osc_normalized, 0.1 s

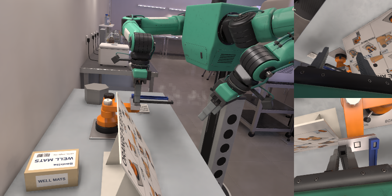R 496 239 239, 0 0 -100, -16 -99 0, 19. L 315 458 266, 23 -44 -87, 88 48 -1, 70. Base. Camera 704 977 515, -30 -89 -34, -95 29 9

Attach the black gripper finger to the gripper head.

[-0.003, -0.007, 0.000, 0.000, 0.000, 0.000, 1.00, 0.000, 0.000, 0.000, 0.000, 0.000, 0.000, -0.27, 0.000, 0.000, 0.000]
